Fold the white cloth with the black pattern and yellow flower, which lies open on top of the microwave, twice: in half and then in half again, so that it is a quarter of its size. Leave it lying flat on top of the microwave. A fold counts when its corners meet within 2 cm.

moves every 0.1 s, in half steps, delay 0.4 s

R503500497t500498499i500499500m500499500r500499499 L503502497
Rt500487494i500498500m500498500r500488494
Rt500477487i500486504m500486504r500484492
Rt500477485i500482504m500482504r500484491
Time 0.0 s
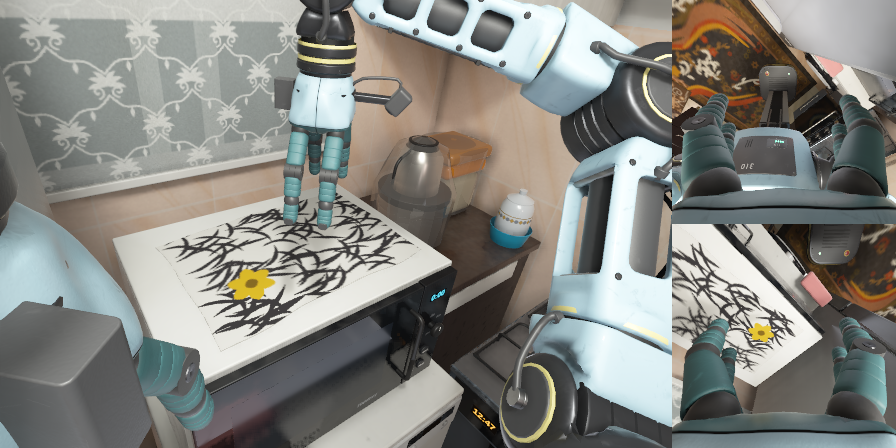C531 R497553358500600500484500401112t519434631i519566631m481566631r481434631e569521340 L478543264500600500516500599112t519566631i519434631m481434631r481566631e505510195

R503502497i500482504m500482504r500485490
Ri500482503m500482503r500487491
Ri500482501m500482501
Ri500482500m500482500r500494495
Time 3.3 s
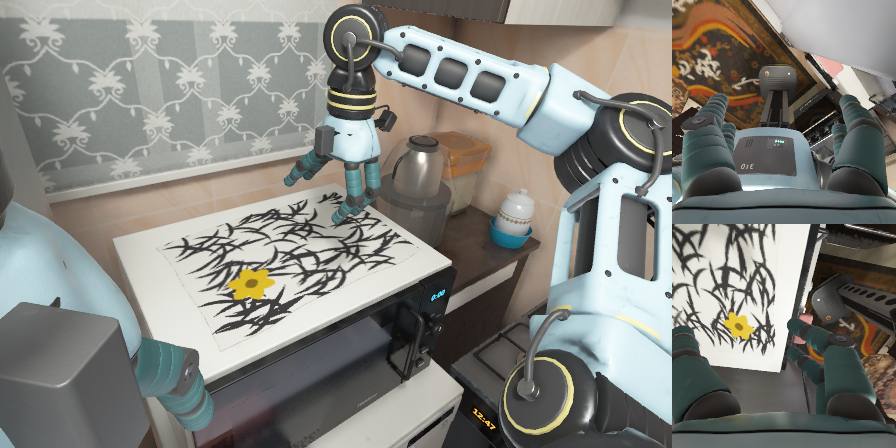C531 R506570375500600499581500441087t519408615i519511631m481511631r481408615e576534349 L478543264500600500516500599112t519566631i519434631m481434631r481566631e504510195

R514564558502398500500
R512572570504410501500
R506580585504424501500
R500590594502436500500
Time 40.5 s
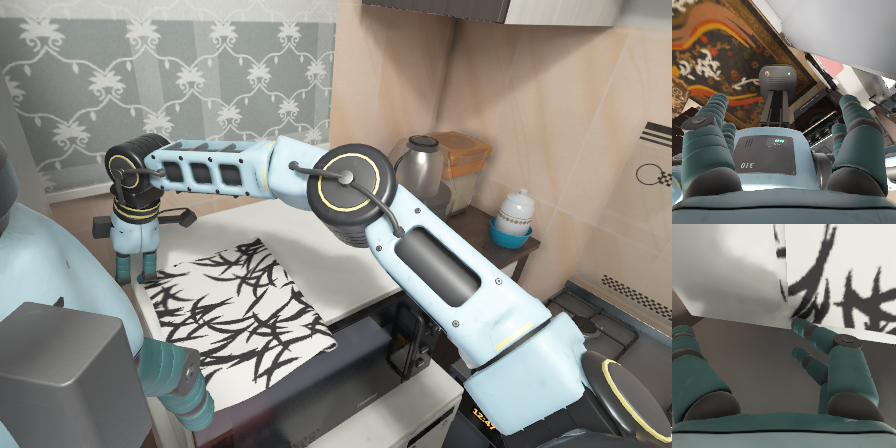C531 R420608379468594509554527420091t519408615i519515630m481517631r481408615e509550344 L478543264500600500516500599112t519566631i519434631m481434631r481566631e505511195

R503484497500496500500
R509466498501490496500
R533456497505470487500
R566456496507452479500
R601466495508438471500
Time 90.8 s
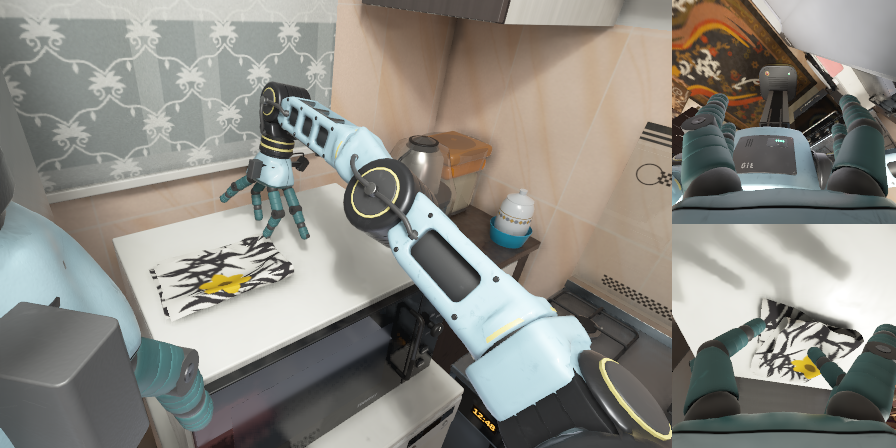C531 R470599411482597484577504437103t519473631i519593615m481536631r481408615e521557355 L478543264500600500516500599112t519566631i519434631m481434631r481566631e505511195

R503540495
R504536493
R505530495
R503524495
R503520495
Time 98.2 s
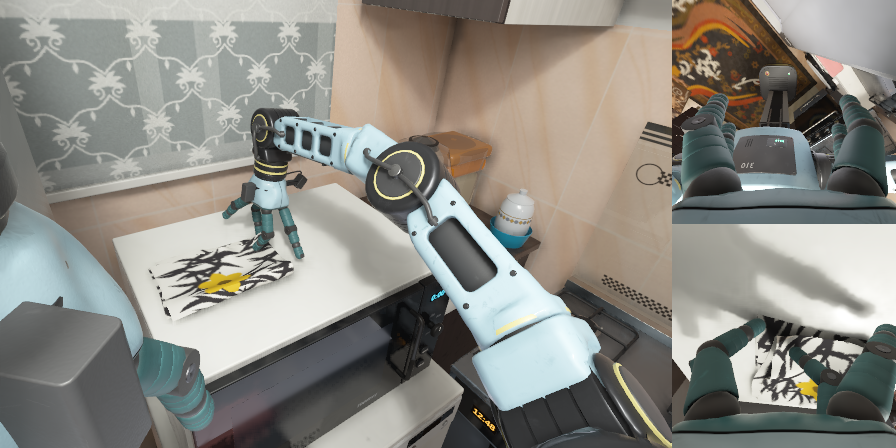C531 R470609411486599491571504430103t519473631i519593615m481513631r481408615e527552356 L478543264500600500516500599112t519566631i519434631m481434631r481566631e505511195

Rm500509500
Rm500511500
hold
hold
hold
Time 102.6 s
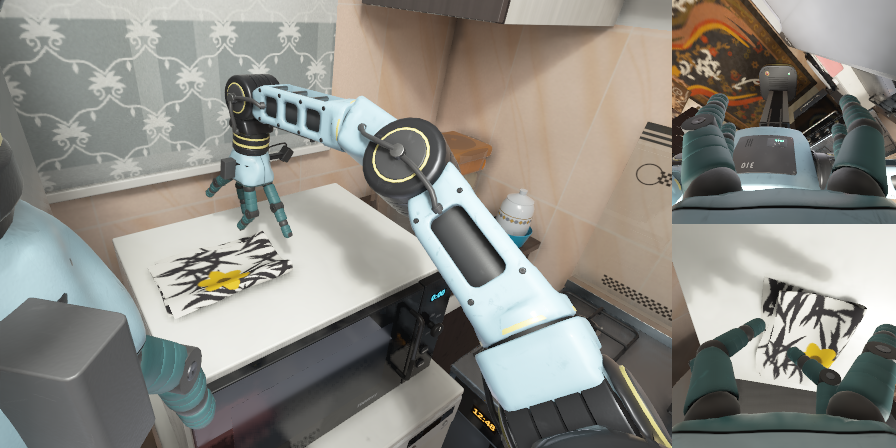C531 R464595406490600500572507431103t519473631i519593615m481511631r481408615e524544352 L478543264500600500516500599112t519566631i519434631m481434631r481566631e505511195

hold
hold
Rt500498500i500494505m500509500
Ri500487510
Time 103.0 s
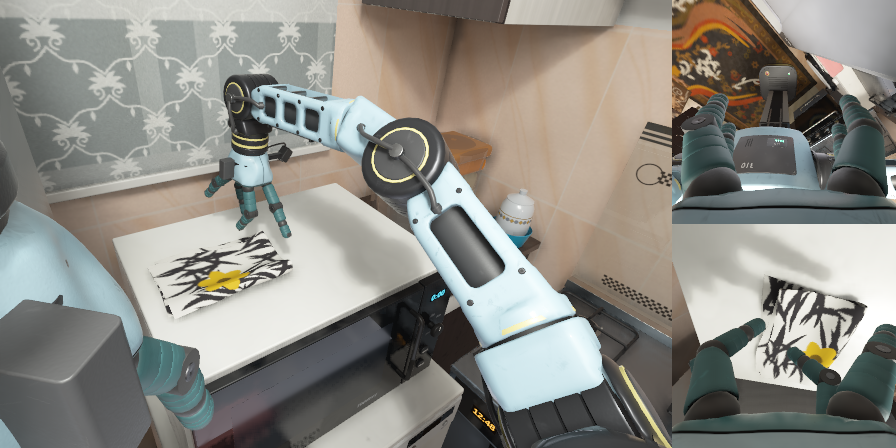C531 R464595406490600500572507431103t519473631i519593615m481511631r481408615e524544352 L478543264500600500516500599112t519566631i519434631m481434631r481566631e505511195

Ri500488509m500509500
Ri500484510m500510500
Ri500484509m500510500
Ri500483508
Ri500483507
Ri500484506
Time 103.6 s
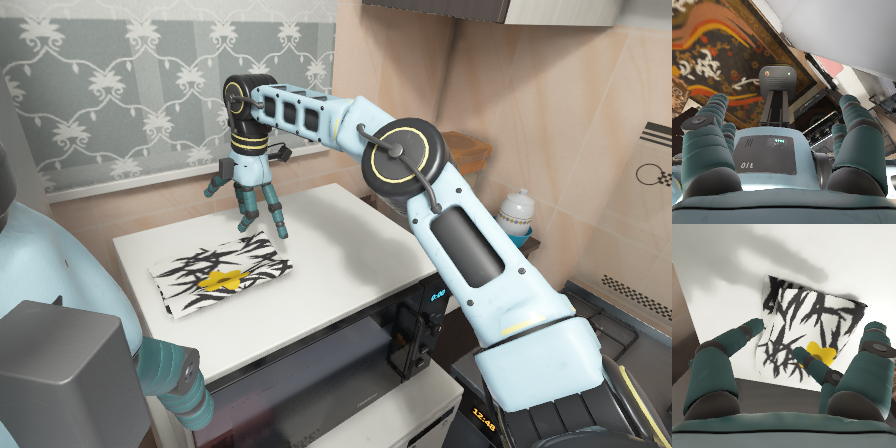C531 R464595406490600500572507431096t519472631i519584622m481519631r481408615e524544352 L478543264500600500516500599112t519566631i519434631m481434631r481566631e505511195

Ri500486504
Ri500489502
Ri500492501
Ri500493500
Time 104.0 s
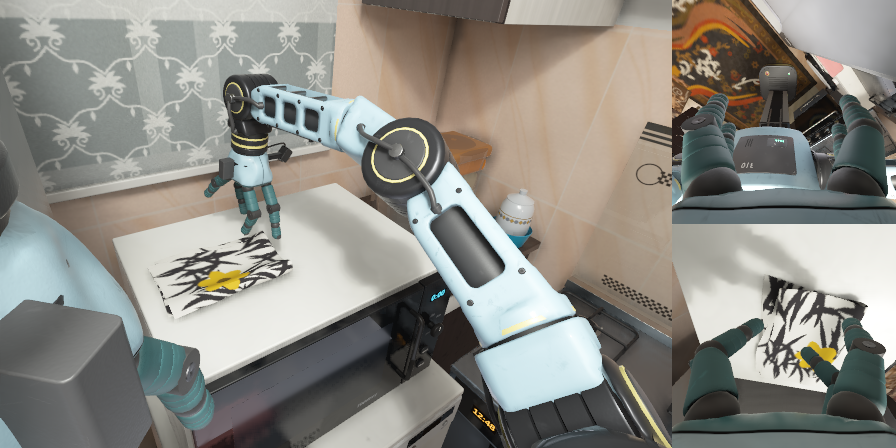C531 R464595406490600500572507431078t519472631i519566631m481528631r481408615e524544352 L478543264500600500516500599112t519566631i519434631m481434631r481566631e505511195

Ri500493500
Ri500493500
Ri500493500
Ri500493499
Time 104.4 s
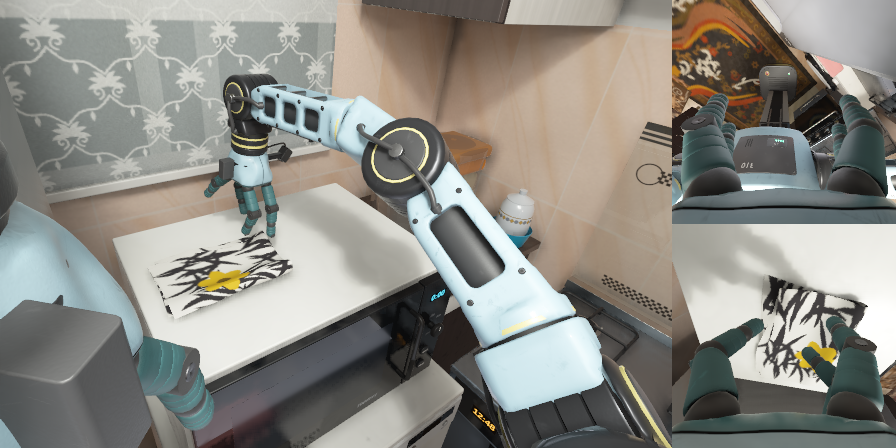C531 R464595406490600500572507431064t519472631i519552635m481529631r481408615e524544352 L478543264500600500516500599112t519566631i519434631m481434631r481566631e505511195

Ri500494499
R505500497i500494499
Ri500494499
Ri500494498
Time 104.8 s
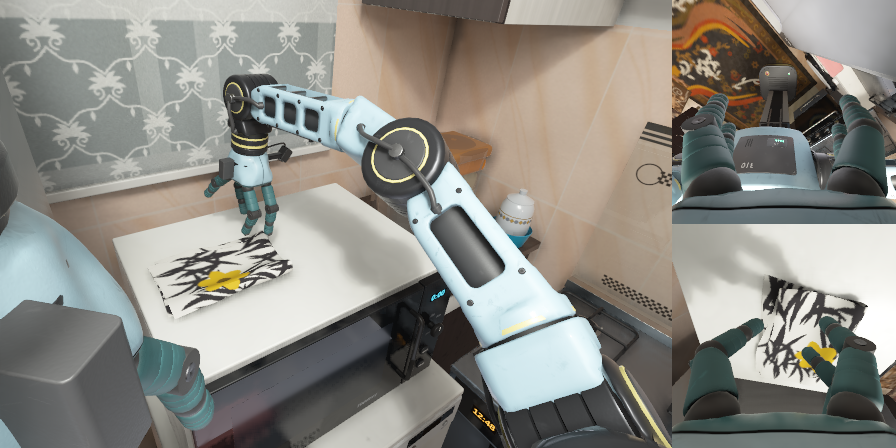C531 R464595406490600500572507431057t519472631i519544635m481529631r481408615e524544352 L478543264500600500516500599112t519566631i519434631m481434631r481566631e505511195

Ri500494498
Ri500495498
Ri500495498
hold
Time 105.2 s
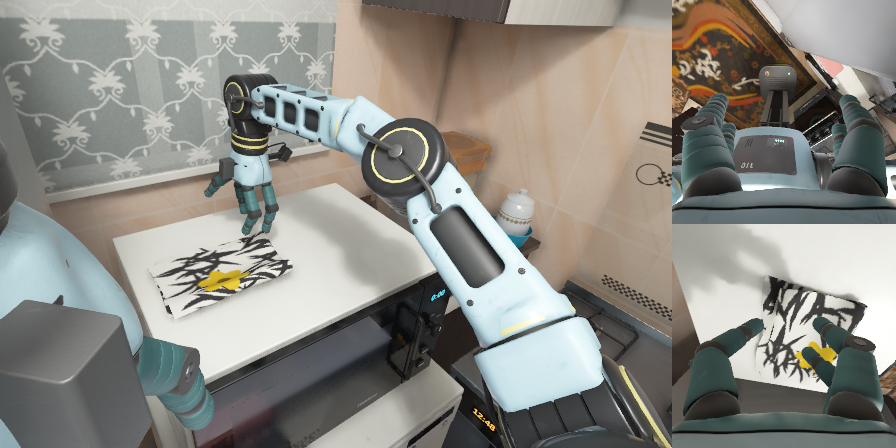C531 R464595406490600500572507431050t519472631i519537634m481529631r481408615e524544352 L478543264500600500516500599112t519566631i519434631m481434631r481566631e505511195

R511500488500502500500
R522502474500508498500
R534502458501514496500
R542504448499518494500
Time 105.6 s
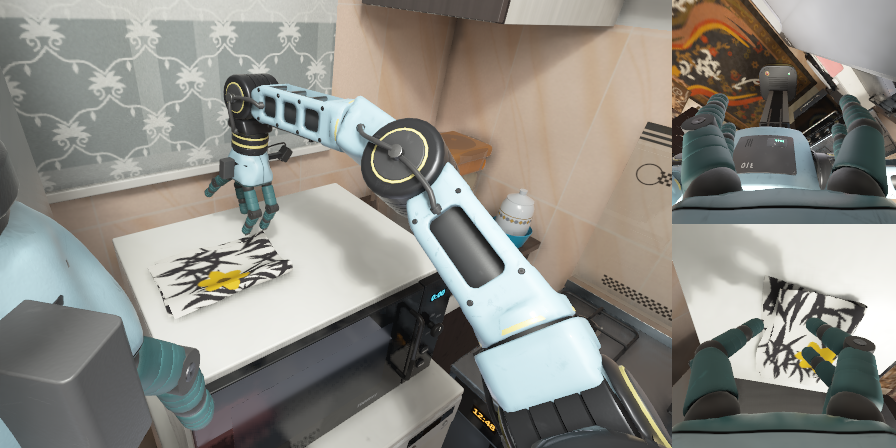C531 R464595406490600500572507431042t519472631i519530631m481529631r481408615e524544352 L478543264500600500516500599112t519566631i519434631m481434631r481566631e505511195

R545506444499522494500
R547510443498526491500
R542518450498532489500
R536526459497536487500
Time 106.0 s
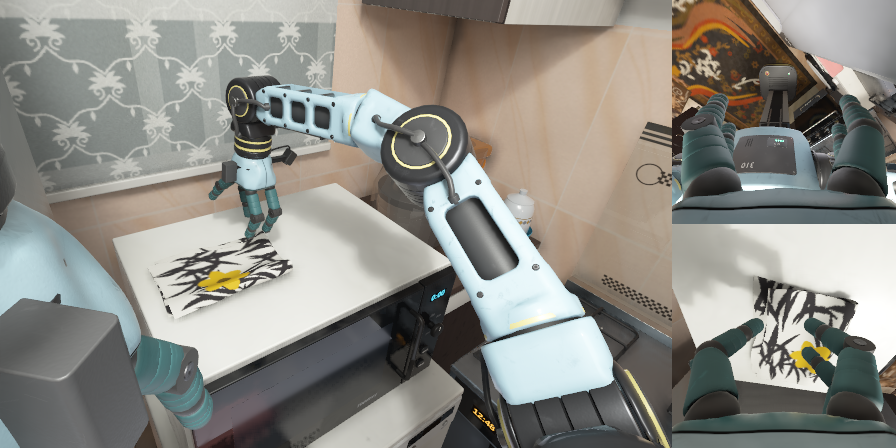C531 R468595402492600501568506427041t519472631i519529631m481529631r481408615e532538352 L478543264500600500516500599112t519566631i519434631m481434631r481566631e505511195

R524534472498532489500
R515542487
R506544499
R501540504
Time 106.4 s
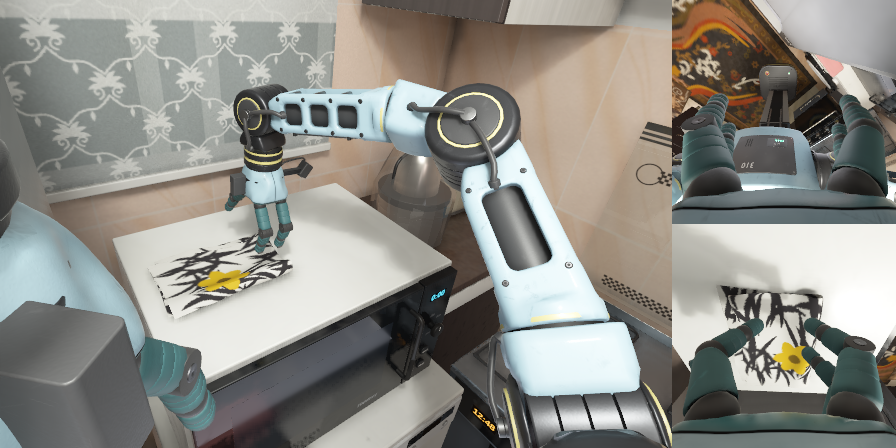C531 R473597395496600501558503419041t519472631i519529631m481529631r481408615e539534352 L478543264500600500516500599112t519566631i519434631m481434631r481566631e505511195

R498534508
R496530509
R494524507500500500500
R497522505
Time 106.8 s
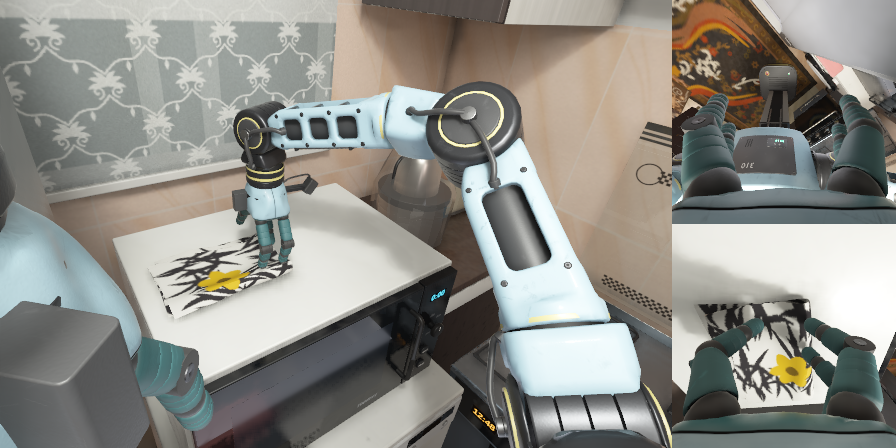C531 R475603393500600501548501412041t519472631i519529631m481529631r481408615e540534352 L478543264500600500516500599112t519566631i519434631m481434631r481566631e505511195

R498516502
R500510500
hold
hold
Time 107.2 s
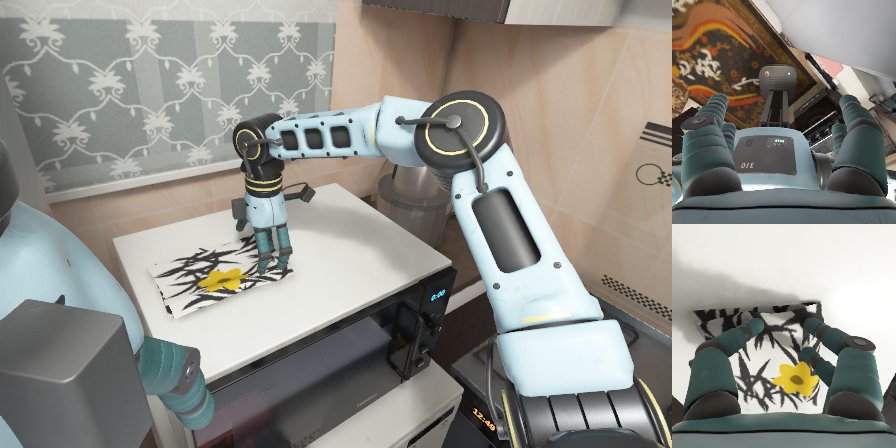C531 R474608395500600500548500412041t519471631i519529631m481528631r481408615e537537353 L478543264500600500516500599112t519566631i519434631m481434631r481566631e505511195

hold
R502508500497500497500
R502508498493500496500
hold
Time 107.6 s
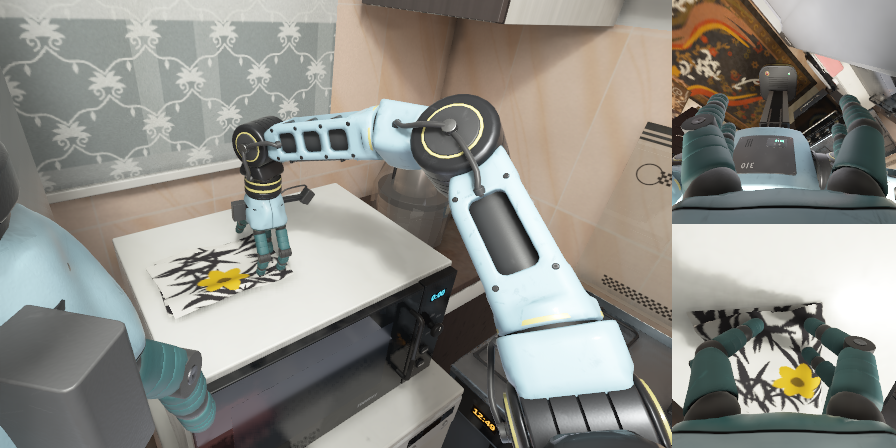C531 R474609395500600500548500412041t519472631i519529631m481529631r481408615e536537353 L478543264500600500516500599112t519566631i519434631m481434631r481566631e505511195

hold
hold
hold
Rt500491500
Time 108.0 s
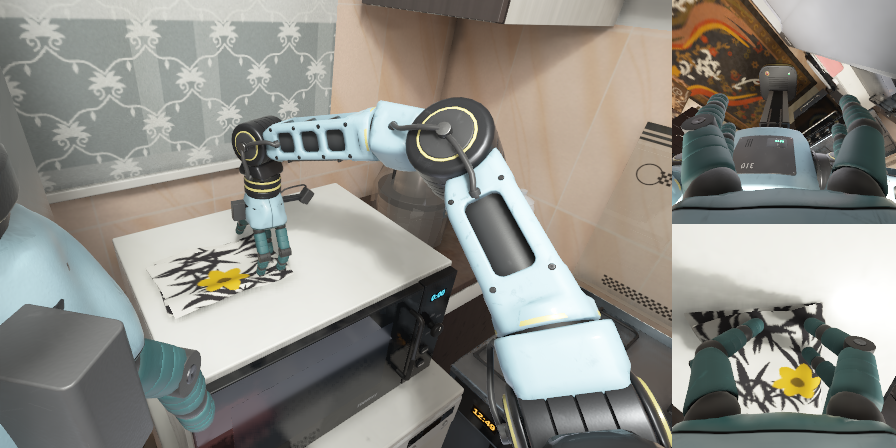C531 R474609395501600497548497412041t519471631i519529631m481529631r481408615e535538353 L478543264500600500516500599112t519566631i519434631m481434631r481566631e505511195

hold
hold
hold
hold
hold
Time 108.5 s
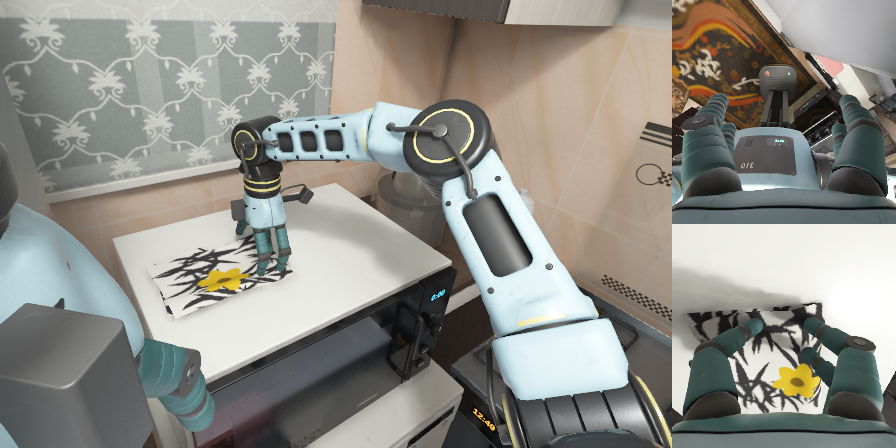C531 R474609395502600496548496412044t519469631i519529631m481529631r481408615e535539354 L478543264500600500516500599112t519566631i519434631m481434631r481566631e505511195

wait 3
R500504500497500497500
R500504500493500494500
R500502502490500492500
R500500500488500491500
R502500500487500493500
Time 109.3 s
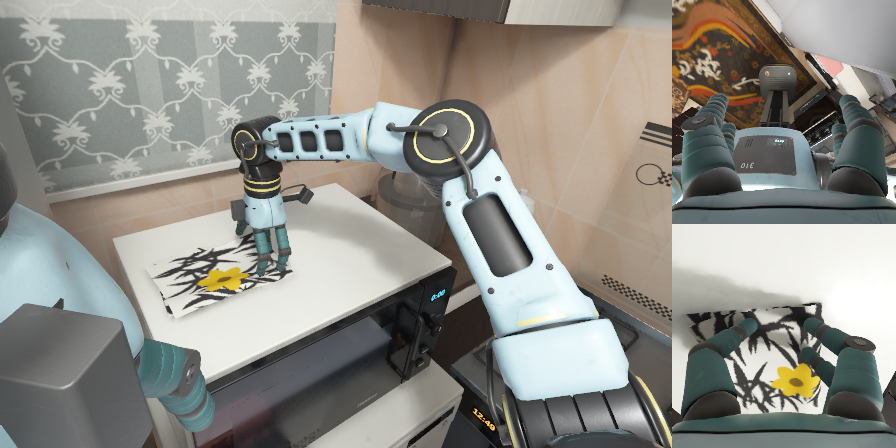C531 R474609395502600496548496412048t519465631i519528631m481528631r481408615e535539354 L478543264500600500516500599112t519566631i519434631m481434631r481566631e505511195

R502496498489500496500
R502492498491500496500
R502486498491500496500
R502476498
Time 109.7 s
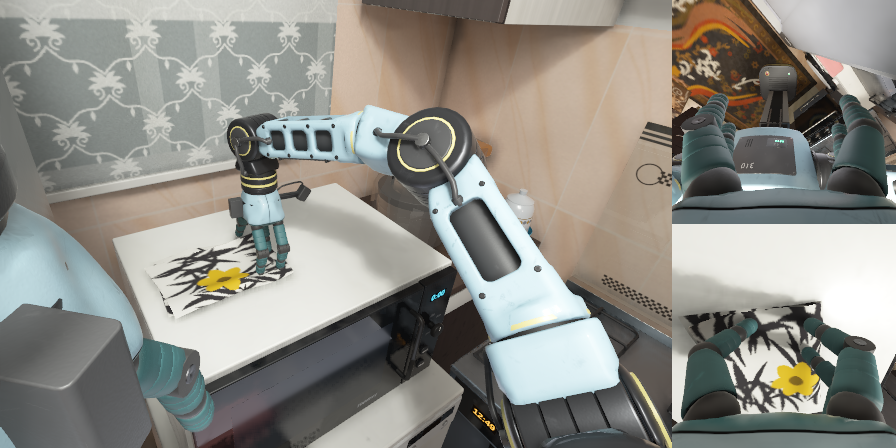C531 R474608396506599490548488413047t519465631i519528631m481529631r481408615e530542353 L478543264500600500516500599112t519566631i519434631m481434631r481566631e505511195

R503464497
R503454495
R503452495
R503464495
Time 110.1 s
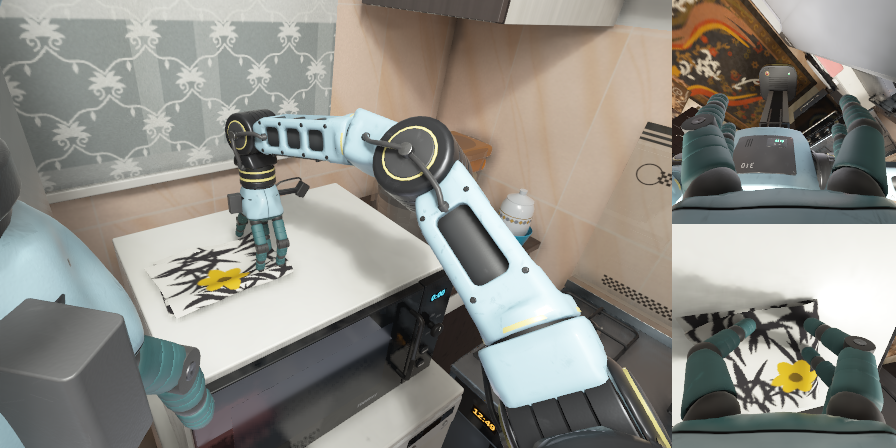C531 R474607396508599485547483414049t519463631i519528631m481529631r481408615e527544353 L478543264500600500516500599112t519566631i519434631m481434631r481566631e505511195

R503480497
R503492497
hold
hold
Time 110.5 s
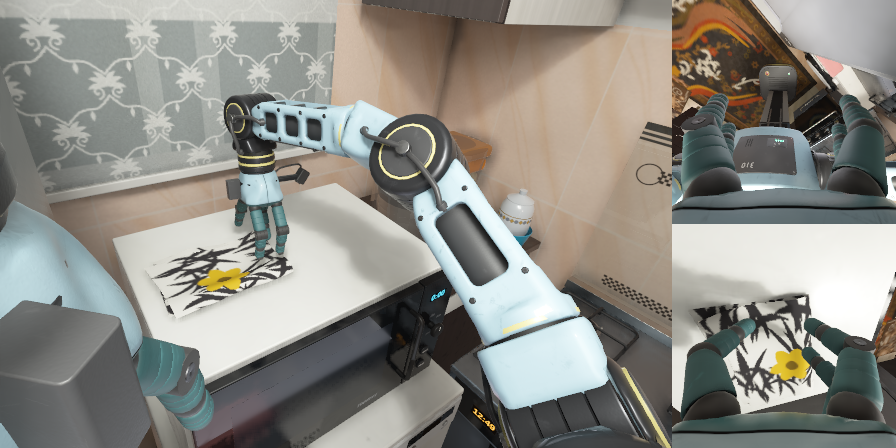C531 R474600396508598484547482414050t519463631i519528631m481529631r481408615e526543352 L478543264500600500516500599112t519566631i519434631m481434631r481566631e505511194

hold
Rt500503500i500499500m500510500
Rm500517500
Rm500517500
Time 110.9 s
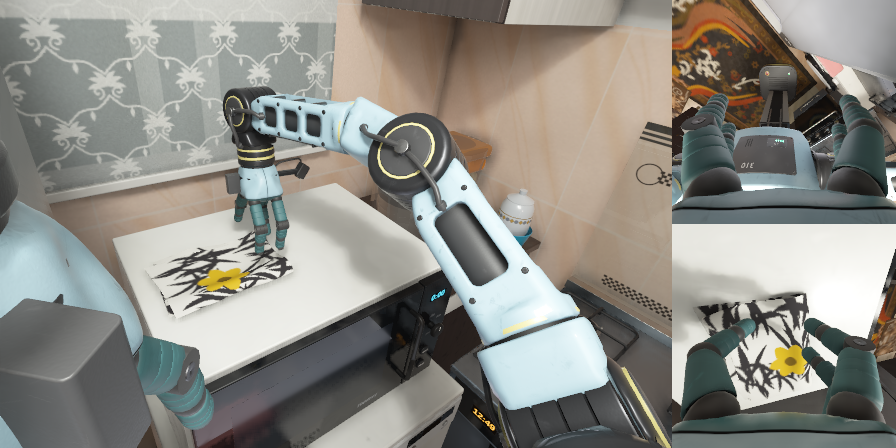C531 R474598396509598484547482414050t519463631i519528631m481529631r481408615e526542352 L478543264500600500516500599112t519566631i519434631m481434631r481566631e505511195

Ri500499500m500517499
Rm500517497
Rm500517497
Rm500517496
Rm500514496
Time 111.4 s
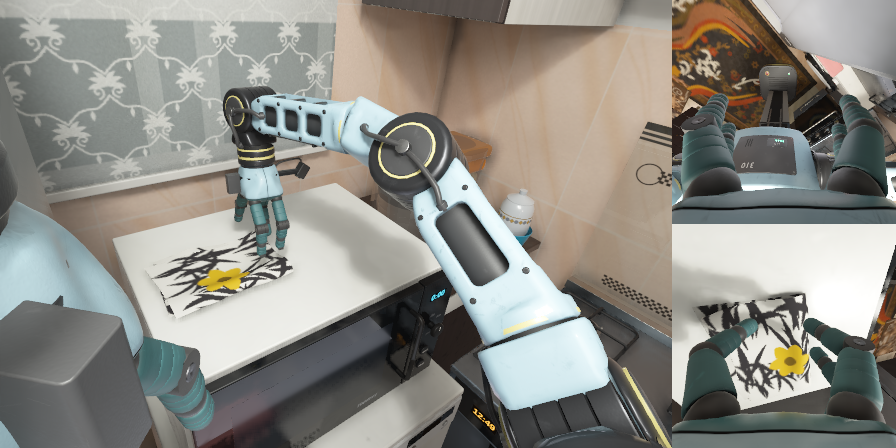C531 R474598396509598484547482414046t519465631i519528631m481543631r481408615e526542352 L478543264500600500516500599112t519566631i519434631m481434631r481566631e505511195

Rm500511497
Rm500509497
Rm500507498
Rm500506498
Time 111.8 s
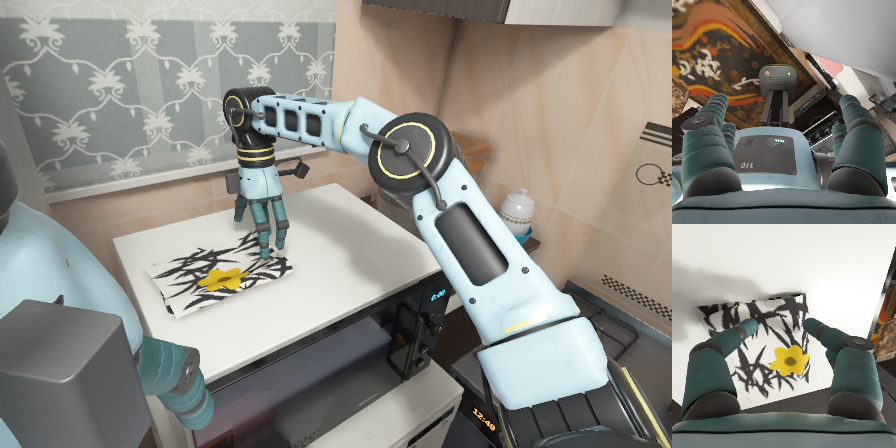C531 R474598396509598484547482414046t519465631i519527631m481562628r481408615e526542352 L478543264500600500516500599112t519566631i519434631m481434631r481566631e505511195

Rm500505498
Rm500505498
R501500496502498500500m500505499
R489498496504484501500m500504499
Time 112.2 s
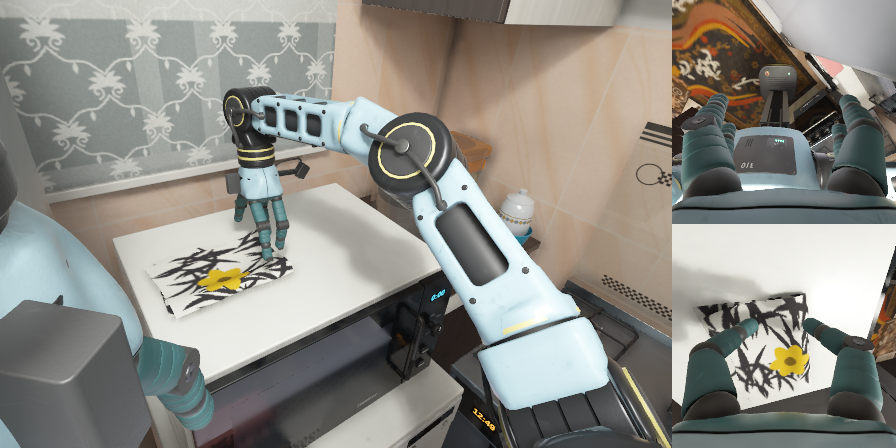C531 R474598396509598484547482414046t519465631i519527631m481571625r481408615e526542352 L478543264500600500516500599112t519566631i519434631m481434631r481566631e505511195

R475494493506470501500m500504499
R463492490508458502500m500505497
R457492489510452502500m500505497
R455494490510450502500m500505497
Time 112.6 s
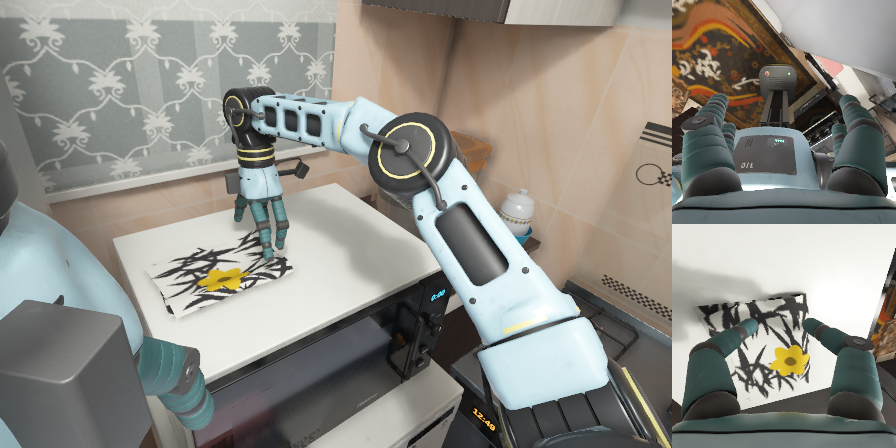C531 R473598396509598485549483415046t519465631i519527631m481578623r481408615e525542352 L478543264500600500516500599112t519566631i519434631m481434631r481566631e505511195

R455496490510448502500m500504498
R457496491510450502500m500503498
R457498489510450502500m500503498
R457498489510450502500m500503498
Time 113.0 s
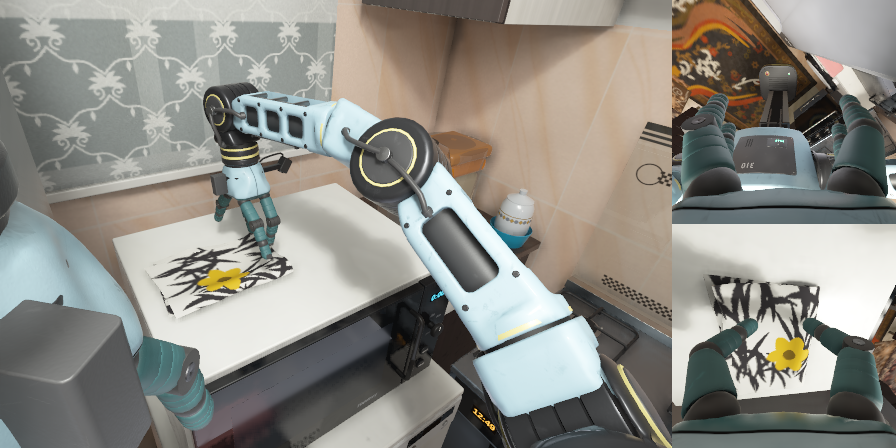C531 R467597395511599492569486428046t519465631i519527631m481583620r481408615e519543349 L478543264500600500516500599112t519566631i519434631m481434631r481566631e505511195

R458500487512450503500
R458500487512448503500m500503499
R458502487509448504500m500503498
R460504487509450504500m500503498
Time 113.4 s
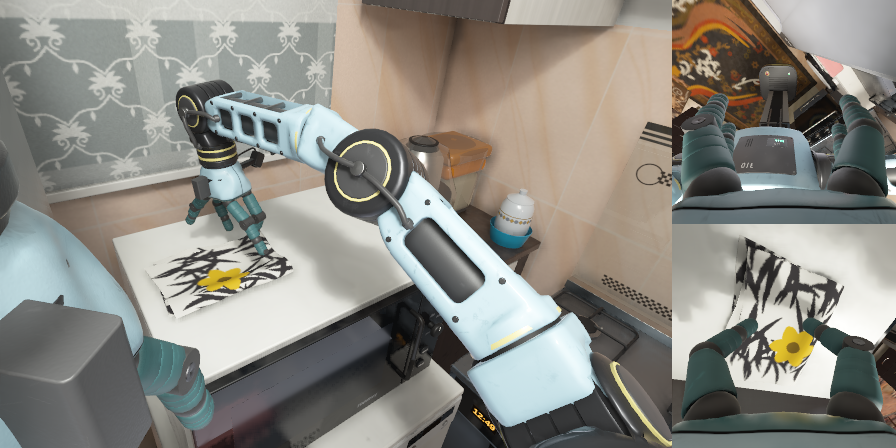C531 R460597394512599499584490447046t519465631i519527631m481587619r481408615e514545347 L478543264500600500516500599112t519566631i519434631m481434631r481566631e505511195

R460506487510450502500
R460508487510450502500
R460510487510450502500
R460512487510450502500
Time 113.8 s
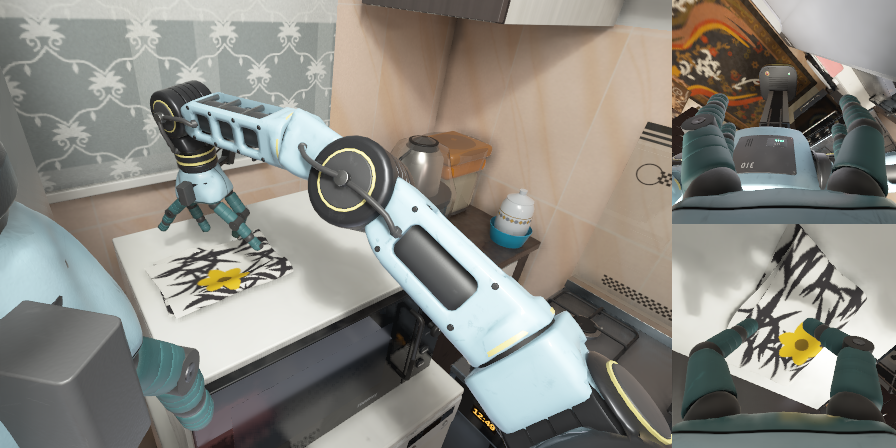C531 R453597393510599507596493472046t519465631i519527631m481590617r481408615e510546344 L478543264500600500516500599112t519566631i519434631m481434631r481566631e505511195

R460512487509450504500
R462514486509450504500
R464514486509452504500
R476510489508464502500
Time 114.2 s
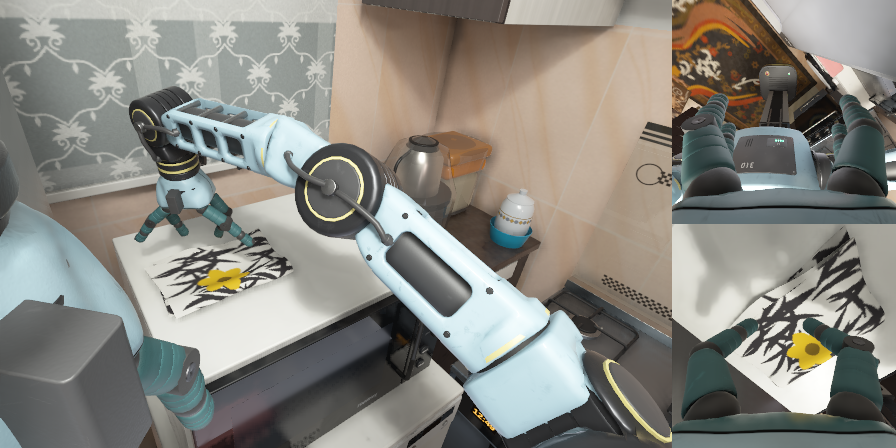C531 R445598392505599515600494503046t519465631i519527631m481592615r481408615e506547341 L478543264500600500516500599112t519566631i519434631m481434631r481566631e505511195

hold
hold
hold
hold
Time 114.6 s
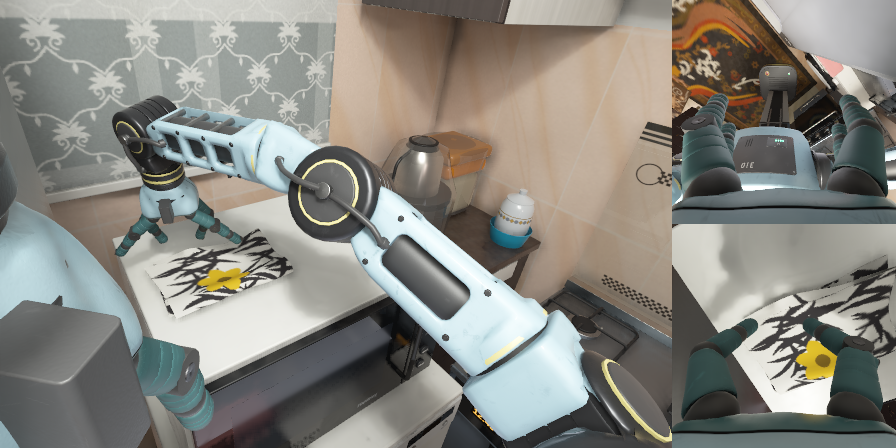C531 R439600391499598520596495528046t519465631i519527631m481592615r481408615e505547340 L478543264500600500516500599112t519566631i519434631m481434631r481566631e505511195

hold
R505518497500500502500
R504536499499498504500
R504546499
R504546499
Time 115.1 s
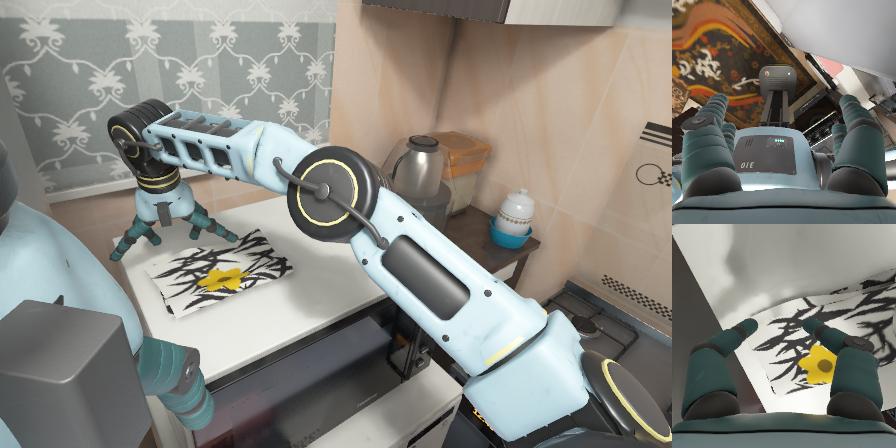C531 R438600390498598521595495532046t519465631i519527631m481592615r481408615e505547339 L478543264500600500516500599112t519566631i519434631m481434631r481566631e505511195

R505538497
R503528497
R503518495
R503512497
